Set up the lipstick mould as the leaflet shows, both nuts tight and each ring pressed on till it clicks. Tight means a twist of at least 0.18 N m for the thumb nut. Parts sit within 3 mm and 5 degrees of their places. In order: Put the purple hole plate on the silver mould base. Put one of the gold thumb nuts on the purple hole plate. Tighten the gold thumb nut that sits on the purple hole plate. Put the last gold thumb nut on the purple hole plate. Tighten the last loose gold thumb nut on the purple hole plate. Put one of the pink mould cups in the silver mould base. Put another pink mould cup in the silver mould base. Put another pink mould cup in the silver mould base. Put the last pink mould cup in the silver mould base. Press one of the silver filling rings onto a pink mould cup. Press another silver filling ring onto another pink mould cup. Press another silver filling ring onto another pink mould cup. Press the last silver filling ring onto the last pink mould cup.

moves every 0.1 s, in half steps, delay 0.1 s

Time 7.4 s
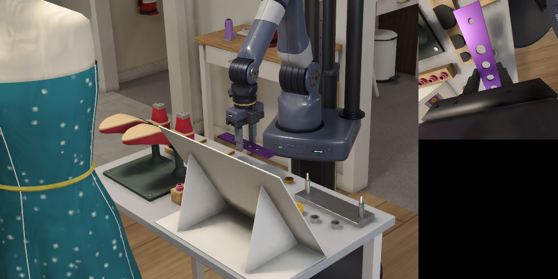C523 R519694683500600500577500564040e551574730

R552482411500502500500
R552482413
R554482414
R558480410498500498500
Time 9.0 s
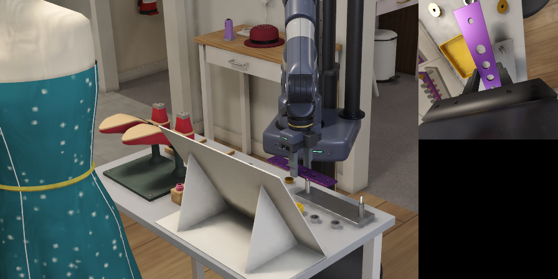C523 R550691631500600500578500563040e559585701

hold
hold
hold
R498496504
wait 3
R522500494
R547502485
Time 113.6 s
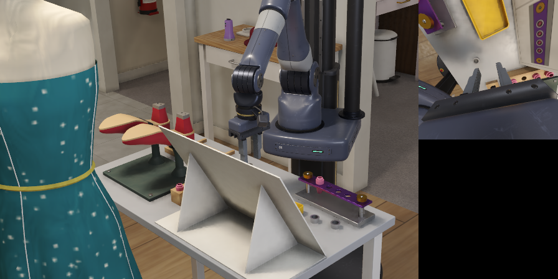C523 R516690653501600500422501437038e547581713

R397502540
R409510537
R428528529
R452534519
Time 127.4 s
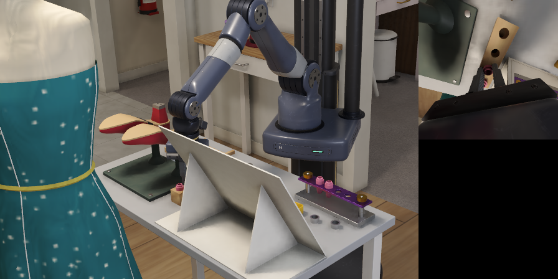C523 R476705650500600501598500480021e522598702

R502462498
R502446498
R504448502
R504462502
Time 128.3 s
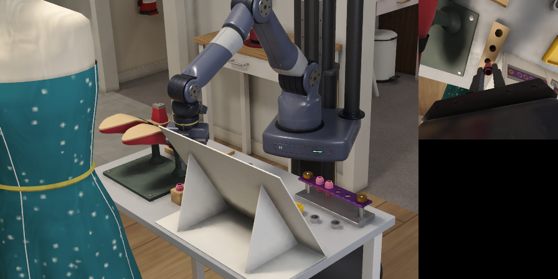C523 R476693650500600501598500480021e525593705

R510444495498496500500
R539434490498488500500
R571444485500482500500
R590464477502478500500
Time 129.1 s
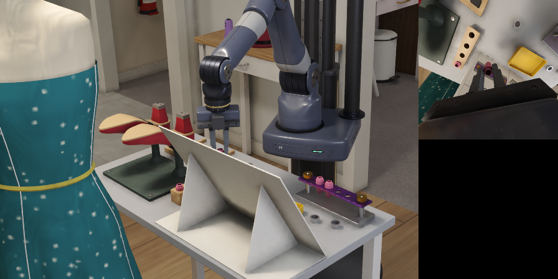C523 R501680642500600500600500503021e540585708

R606502472500474498500
R604500472500474498500
R602500474500472498500
R602504476500472500500
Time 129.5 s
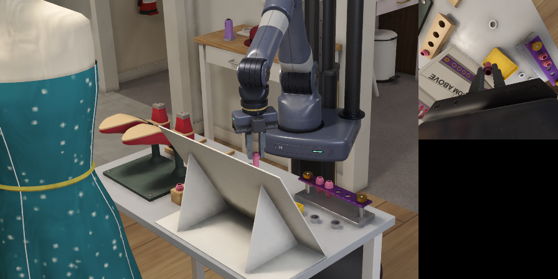C523 R524680635500600501597500522021e550584706

R606508474498474500500
R604506472500474498500
R604504470500472498500
R600502472500474498500
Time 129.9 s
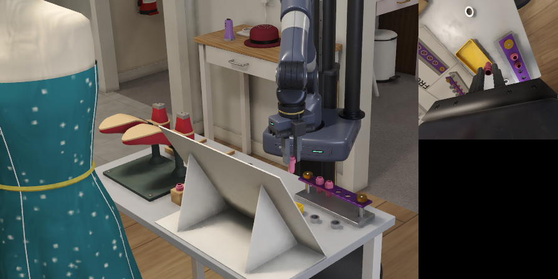C523 R547681629499600500591500542021e558584703

R596504477500474498500
R578512480500478500500
R561520484498484500500
R537528490498490498500
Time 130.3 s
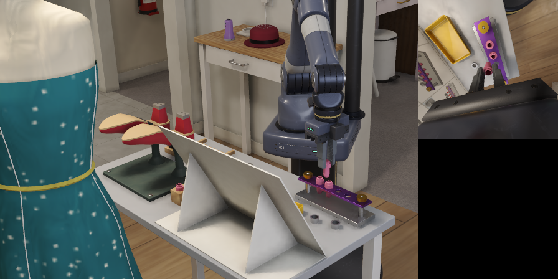C523 R568683623499600501581500559021e566587698

R520528494
R508522497
R502512500
R498504502
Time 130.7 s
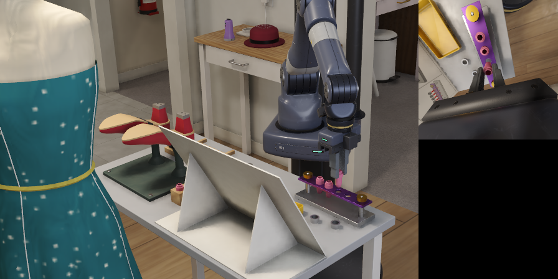C523 R574689621500600500578500563021e569590695

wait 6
R498498502
hold
hold
R496504504
R497510506
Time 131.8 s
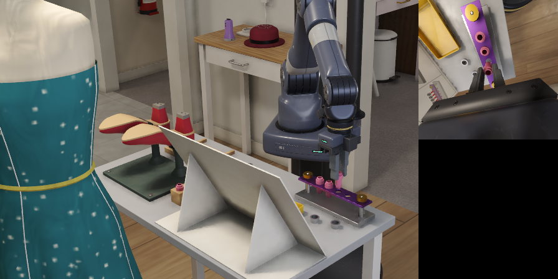C523 R574690621500600500578500562021e569590695

R496514504
R498518502
R498526502
R500530502
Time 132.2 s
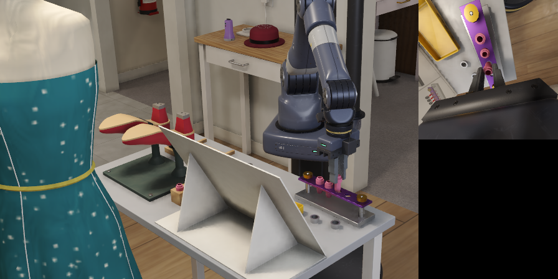C523 R573693621500600500578500562021e569591694

R498532502
R500524502
R500512502
hold
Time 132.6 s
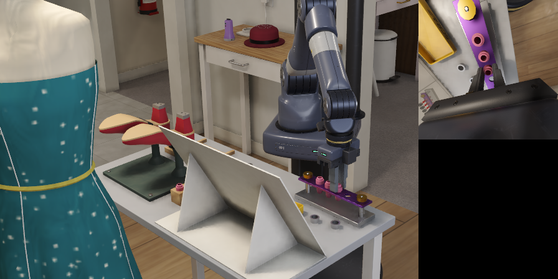C523 R574699621500600500578500562021e569593691

hold
R498500502500498500517
hold
R498500502500500500500
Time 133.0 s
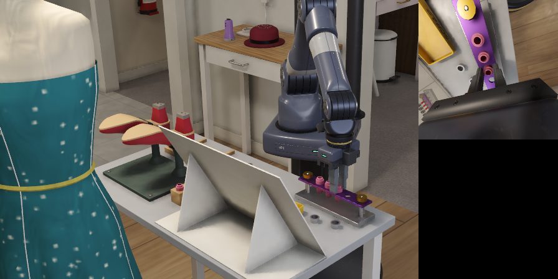C523 R573700621500600500578500563028e569593691

hold
hold
hold
R498484502
R494456505500504500500
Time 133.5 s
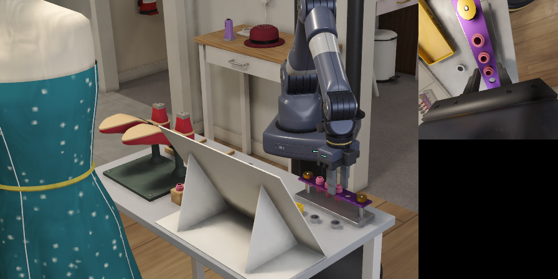C523 R573700621500600500578500563038e569593691

R477438508500516500500
R453434513500536500500
R429444517502554502500
R408456521504568502500
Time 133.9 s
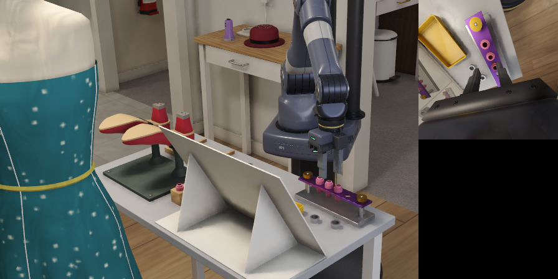C523 R566687623500600500589500547038e567589696

R396470522504574500500
R392476525504578500500
R392480525504580502500
R394482522504580502500
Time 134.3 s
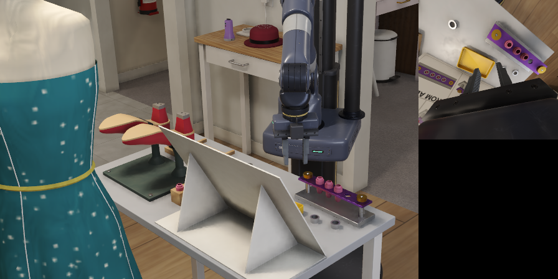C523 R544681628501600504600499491038e558586701

R396480522504578500500
R400480524504576498500
R394478526504578498500
R394480524504578498500
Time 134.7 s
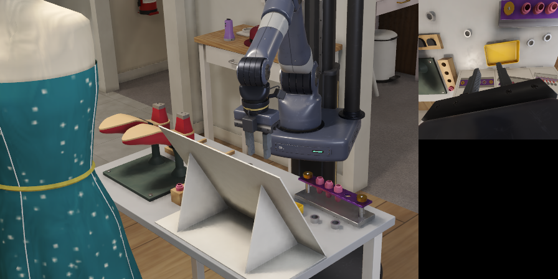C523 R521677633505600505576500436038e548586703

R396482522504578498500
R396480522502578498500
R396480522502578498500
R398482524500576496500
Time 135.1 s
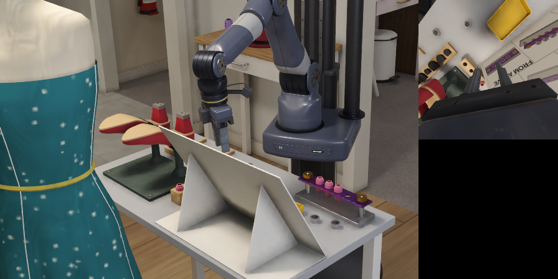C523 R497672638510599503526500403038e537589704

R400490524500576496500
R404500521500574498500
R419520516500564498500
R447540509500544498500
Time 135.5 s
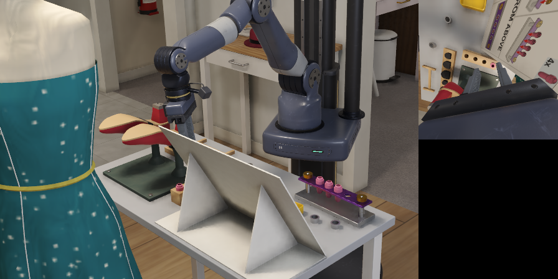C523 R475672643513599496470500405038e525593706

R470558503500526500500
R488568501
R498572502
R502570500498500502500
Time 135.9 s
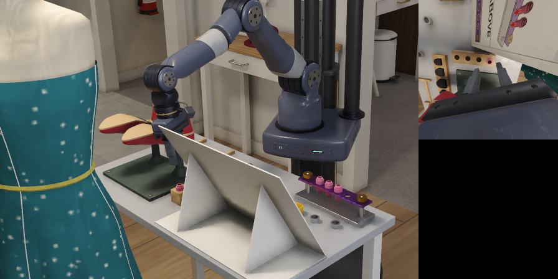C523 R469685643513599494455501411038e519599704

R502560500
R502540502500500500500
R500522502
R500506502
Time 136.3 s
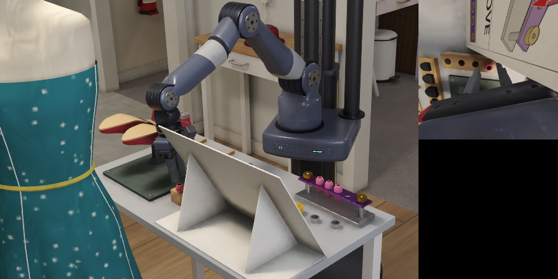C523 R470697643513599494454501411038e516603701

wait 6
R502498502
hold
hold
hold
R500514500
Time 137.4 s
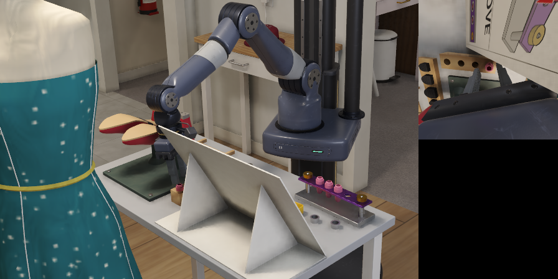C523 R470697643513599494454500411038e516603701

R500528500
R500530502
R500524502
R500512502
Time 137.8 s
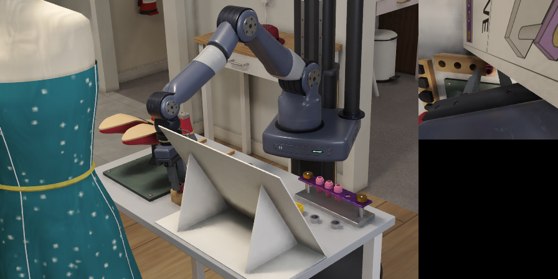C523 R469703643513599494454500411038e515605700

R500504502
hold
hold
R502498502500500500479
hold
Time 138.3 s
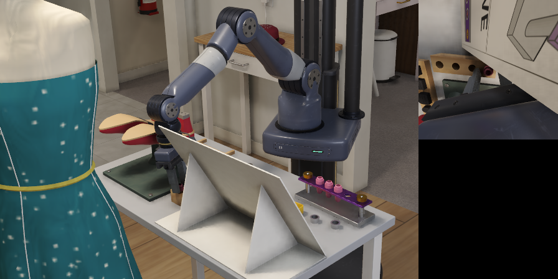C523 R469704643513599494454500411038e515606700

hold
R500498500
hold
hold
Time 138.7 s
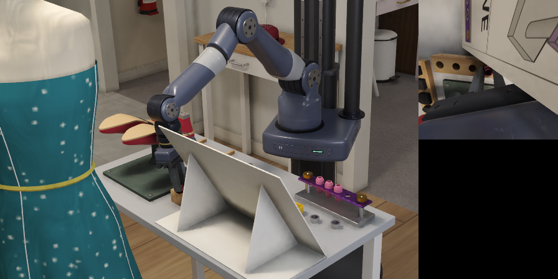C523 R469704643513599494454500411021e515606700

R500494502500500500495
R500474502
R500452502
R500446502
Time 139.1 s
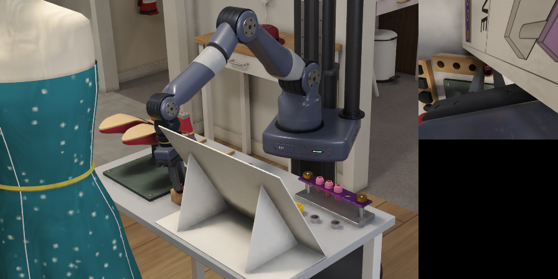C523 R469702643513599494454501411021e515605700

R498454504
R498472504
hold
hold
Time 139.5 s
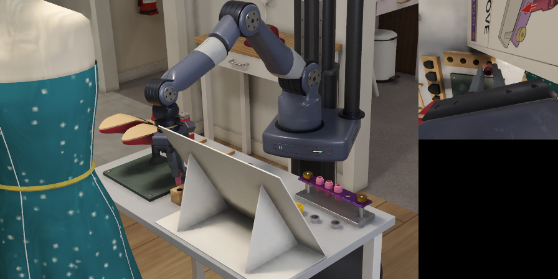C523 R469693644513599494454500411021e517602702

hold
hold
R500468502
R500436502
R502410502
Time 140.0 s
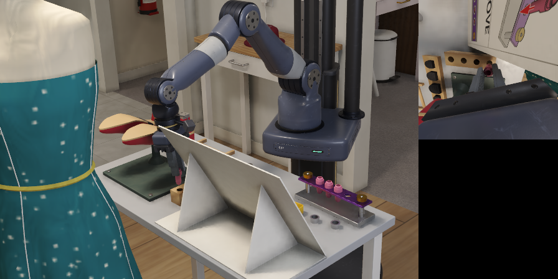C523 R469691644513599494454501411021e517601703

R510402501
R542414494500504500500
R575442485500508500500
R596474479500510500500
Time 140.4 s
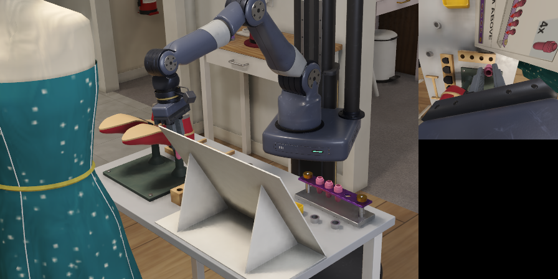C523 R473671643512599494453500412021e523594706

R602500476500512500500
R602516476500512500500
R602522476498512498500
R602520474498510498500
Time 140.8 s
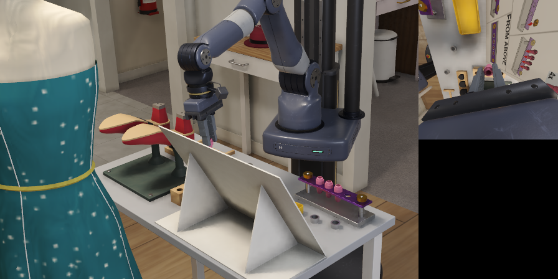C523 R495670637511599493446500416021e535587708

R604514472500510500500
R604512472500512500500
R602512474500512498500
R602514476500512498500
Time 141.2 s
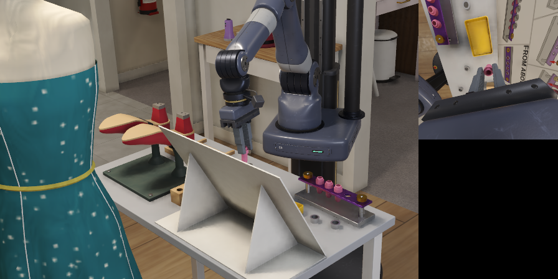C523 R517674631511599492439500421021e545585707

R602514476500510500500
R602512476498510500500
R604512476498512500500
R604512476500512498500
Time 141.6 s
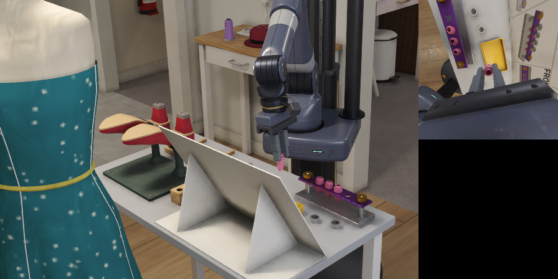C523 R540677625510599491432500427021e554584705

R606514476500510498500
R606514474500510498500
R606514474500512500500
R586520478498510500500
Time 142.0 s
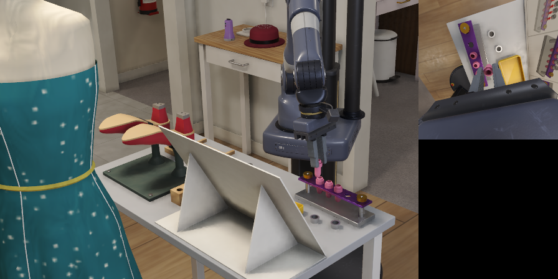C523 R564680619509599490426500433021e562586701

R561528484498506498500
R533530491500504498500
R516530496
R504520500
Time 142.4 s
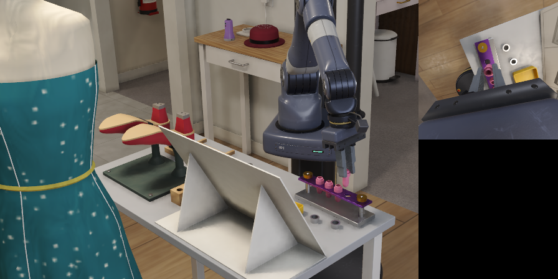C523 R578686614509599490422500437021e568589696

R498512504
R498504504
hold
hold
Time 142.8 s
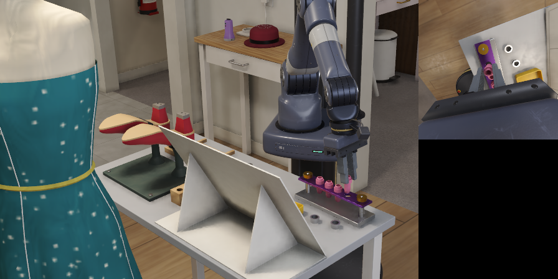C523 R579690614509599490422500437021e569590694

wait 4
R496498502
hold
hold
hold
R500504502
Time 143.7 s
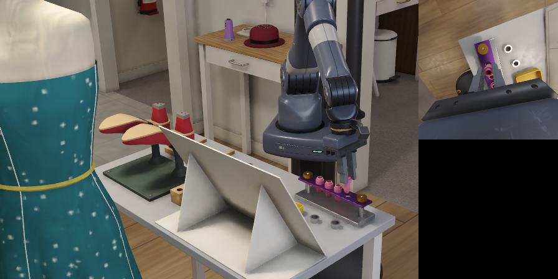C523 R579690614509599490422500437021e569590694

R502510502
R502514504
R500516504
R500524504
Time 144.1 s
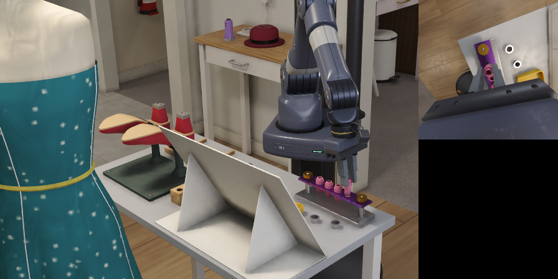C523 R579692614509599490422500437021e569591693

R500530502
R498530504
R498522502
hold
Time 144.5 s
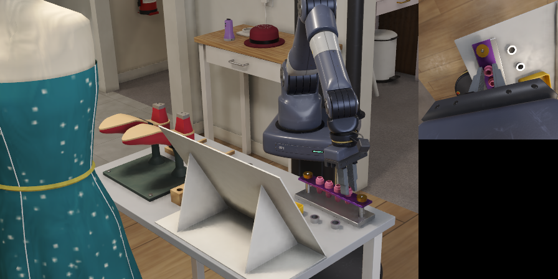C523 R579698614509599489422500437021e569593691

R498502502
hold
hold
R498500504500500500519
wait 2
